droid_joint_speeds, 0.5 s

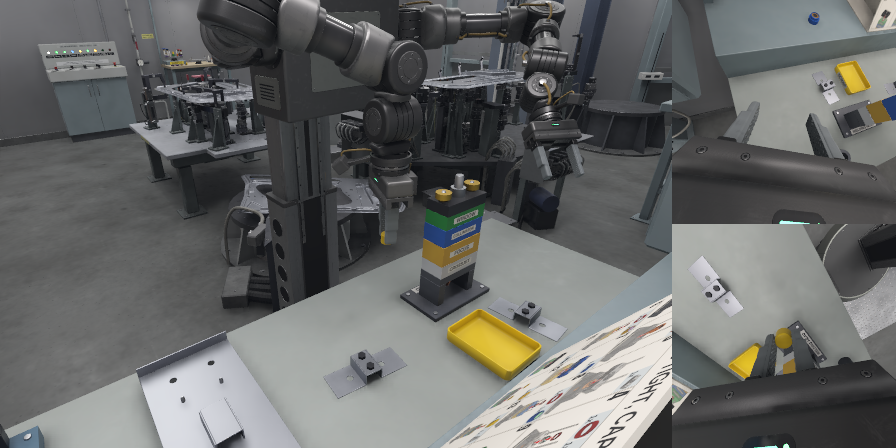R joints 102 25 -118 110 -65 3 109, 487 -210 177, 0 0 -100, -89 45 0, 22. L joints 94 55 -116 117 -24 -27 -74, 582 235 218, 62 -36 -70, -50 -86 0, 66. Torso joints 893. Base. Camera 953 -681 528, -71 54 -45, 61 79 -2

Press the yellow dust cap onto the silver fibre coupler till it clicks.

[0.35, -0.21, 0.21, -0.02, -0.15, 0.42, 0.01, 0.88, 0.00, 0.00, 0.00, 0.00, 0.00, 0.00, 0.00, 0.40, 0.000, 0.000, 0.000, 0.000]
